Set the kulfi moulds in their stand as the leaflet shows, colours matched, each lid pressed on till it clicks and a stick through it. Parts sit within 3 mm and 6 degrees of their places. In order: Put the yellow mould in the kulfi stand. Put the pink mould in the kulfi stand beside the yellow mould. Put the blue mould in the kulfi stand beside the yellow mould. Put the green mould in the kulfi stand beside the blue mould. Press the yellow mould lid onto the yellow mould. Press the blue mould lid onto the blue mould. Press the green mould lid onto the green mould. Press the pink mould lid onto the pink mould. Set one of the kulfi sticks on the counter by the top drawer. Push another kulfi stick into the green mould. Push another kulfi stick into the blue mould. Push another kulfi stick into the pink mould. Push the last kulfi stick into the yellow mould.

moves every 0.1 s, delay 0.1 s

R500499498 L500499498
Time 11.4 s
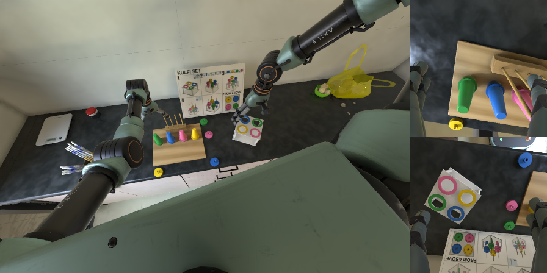C561 R551624342500600500406500466126t500425646i512574647m488574647e585500314 L431663365499600501594501534126t500575645i512426647m488426647e441594286 E480561

R500496498 L500496498
R500489498e497491501 L500489498e499489501
R500481498e497482501 L499481498e499480501
R500475498e498477500 L499474498e499476501
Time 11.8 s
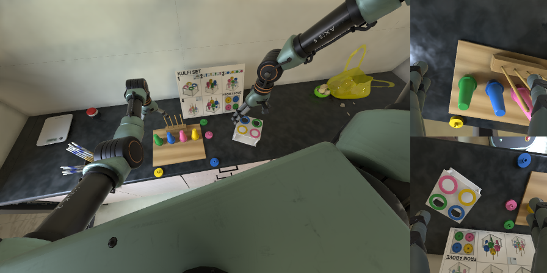C561 R551623342500600500406500466126t500425646i512574647m488574647e586501313 L431662365499600501594501534126t500575645i512426647m488426647e441596286 E480561

R500475498e498478500 L499474497e499478501
R499477498e497479501 L500477497e499477501
R500482498e496481503 L500482498e498477502
R500488498e494485506 L500488499e498478503
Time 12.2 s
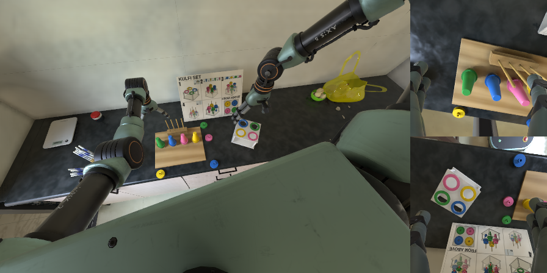C561 R551622342500600500406500466126t500425646i512574647m488574647e586500313 L431661365499600501594501533126t500575645i512426647m488426647e441596286 E480561

hold
L499499498
hold
hold
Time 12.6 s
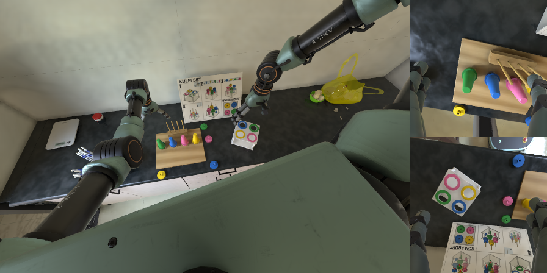C561 R551624342500600500406500466126t500425646i512574647m488574647e585500314 L431663365499600501594501534126t500575645i512426647m488426647e441594286 E480561

hold
L500498497500502500500t500492500i500508500m500508500
L499497497500503500500t500488500i500512500m500512500
L499497496500504500500t500489500i500511500m500511500
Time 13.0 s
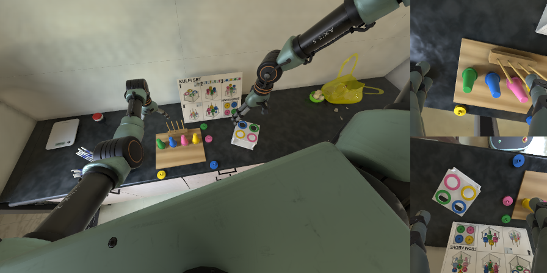C561 R551624342500600500406500466126t500425646i512574647m488574647e586500313 L431663365499600501595501532122t500570646i512431647m488431647e441594286 E480561

L499497496500506500500t500491500i500511500m500511500
L499497496501508500500t500493500i500511500m500511500
L499497496501508500500t500494500i500511500m500511500
L498497495500509500500t500494500i500511500m500511500
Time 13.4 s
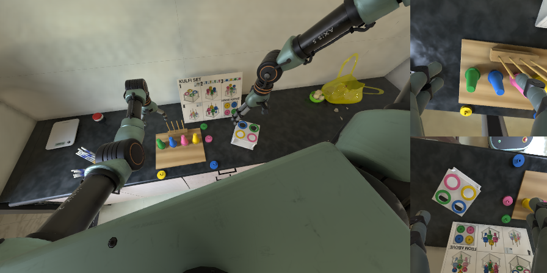C561 R551624342500600500406500466126t500425646i512574647m488574647e586500313 L431662364499600501597501522095t500558646i512446647m488446647e442596285 E480561

L498495495500511500500t500494500i500511500m500511500
L498496495500512500500t500493500i500511500m500511500
L498496495500513500500t500492500i500511500m500511500
L498495494500514500500t500491500i500510500m500510500
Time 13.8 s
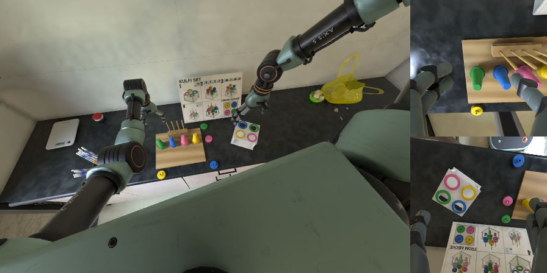C561 R551624342500600500406500466126t500425646i512574647m488574647e586500313 L430661363499600501600501506074t500551646i512459647m488459647e442598284 E480561

L497495494500515500500t500491500i500505500m500505500
L498495494500516500500t500491500i500504500m500504500
L498495494500517500500t500490500
L498496495500517500500t500494499i500507499m500507499
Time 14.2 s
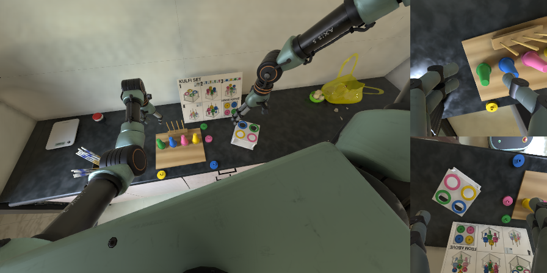C561 R551624342500600500406500466126t500425646i512574647m488574647e586500313 L429659361499600502598501482056t500540646i512466647m488466647e443600282 E480561

L498497495500517500500i500501500m500501500
L498499494500517500500t500499500i500499500m500499500
L498500495500517500500t500499500
L498500495500517500500
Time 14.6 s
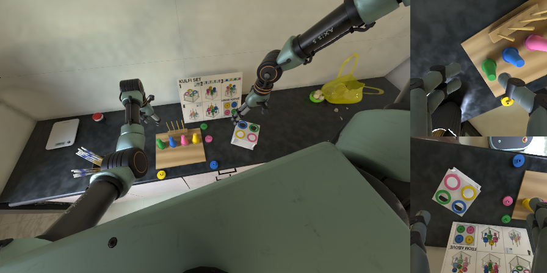C561 R551624342500600500406500466126t500425646i512574647m488574647e586500313 L429659360500600502590501456049t500535646i512468647m488468647e443602281 E480561

L498499496500516500500
L498500496500517500500
L498500496500517500500
L499500495500517500500
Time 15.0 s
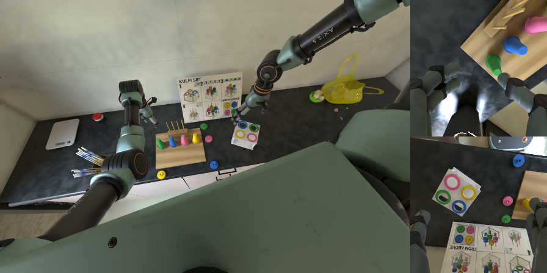C561 R551624342500600500406500466126t500425646i512574647m488574647e586500313 L428659359500600502576501435050t500534645i512467647m488467647e443603280 E480561

L499500495500517500500
L498500495500517500500
L498499496500517500500
L498499495500517500500
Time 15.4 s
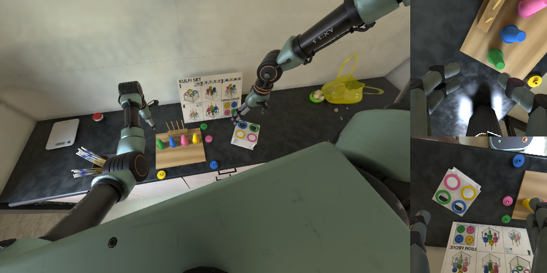C561 R551624342500600500406500466126t500425646i512574647m488574647e586500313 L428659357500600502556501417050t500534645i512467647m488467647e443604279 E480561

L498499495500517500500
L498500495500517500500
L498500496500517500500
L498500496500517500500
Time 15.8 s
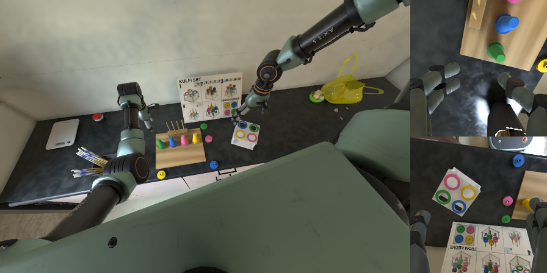C561 R551624342500600500406500466126t500425646i512574647m488574647e586500313 L427660356501600501533501405050t500534645i512467647m488467647e443605277 E480561

L499500496500517500500
L499500496500517500500
L498499496500517500500
L498499496500517500500
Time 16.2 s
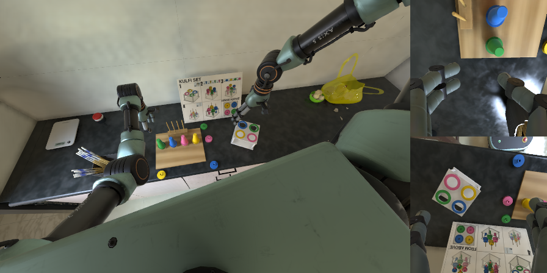C561 R551624342500600500406500466126t500425646i512574647m488574647e586500313 L427660355501600501504501400050t500534645i512467647m488467647e443607276 E480561

L499500496500517500500
L500501496500517500500
L500501497500517500500
L500500498500517500500
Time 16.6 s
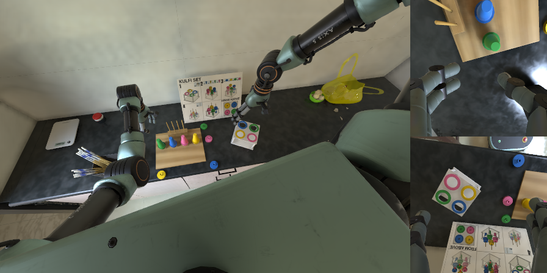C561 R551624342500600500406500466126t500425646i512574647m488574647e586500313 L427660354501600501481501402050t500534645i512467647m488467647e443607276 E480561

L499500498500517500500
L499501497500517500500
L500501497500517500500
L500501497500517500500
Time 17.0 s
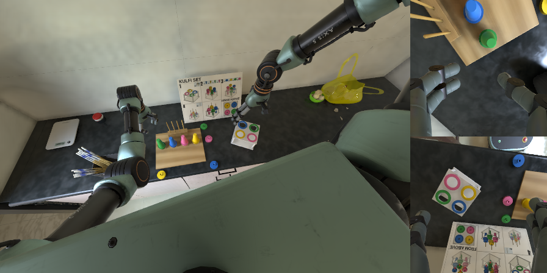C561 R551624342500600500406500466126t500425646i512574647m488574647e586500313 L427661354501600500456501410050t500534645i512467647m488467647e443608275 E480561

L499501497500517500500
L499500497500517500500
L500500497500516500500
L500501497500516500500
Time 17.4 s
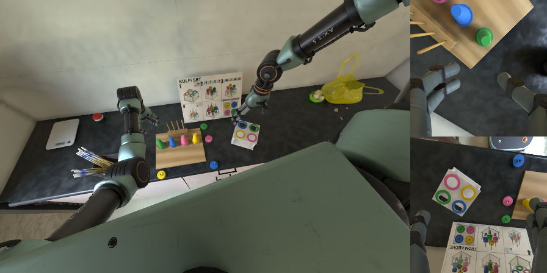C561 R551624342500600500406500466126t500425646i512574647m488574647e586500313 L427662353501600500434500425050t500534645i512467647m488467647e443608275 E480561

L499501497500515500500
L499501498500515500500
L500501498500514500500
L500500498500512500500
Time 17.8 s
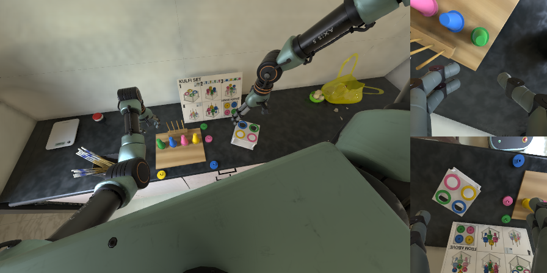C561 R551624342500600500406500466126t500425646i512574647m488574647e586500314 L427663353501600499417500444050t500534645i512467647m488467647e444609274 E480561

L500500498501511500500
L499500498501510500500
L499500497500508500500
L499499498500507500500
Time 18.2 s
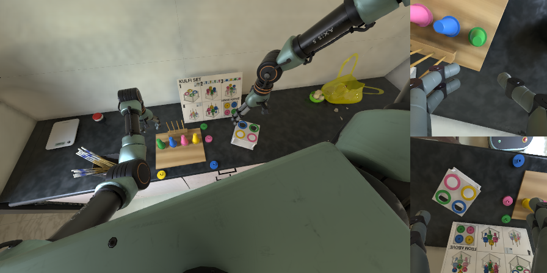C561 R551624342500600500406500466126t500425646i512574647m488574647e585500314 L427663352501600500410500456050t500534645i512467647m488467647e444609274 E480561

L500499498500506500500
L500499498500505500500
L500500498500504500500
hold
